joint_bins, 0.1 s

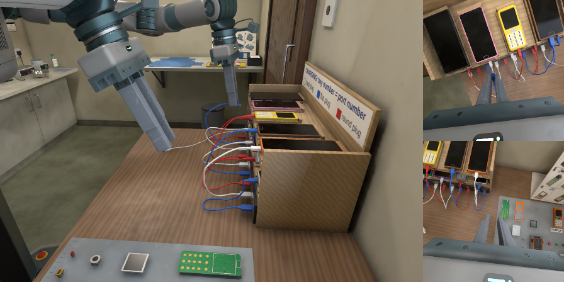R joints 91 62 -92 139 -115 90 -88, 516 -313 220, 40 -11 -91, -26 -97 0, 23. L joints 80 13 -77 76 72 -89 35, 726 8 175, 16 -8 -98, -44 -90 0, 11. Torso joints 765. Camera 524 -717 416, 16 88 -45, 98 -18 0

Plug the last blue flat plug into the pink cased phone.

128 128 128 128 128 128 128 46 128 127 128 125 127 128 134 0 128
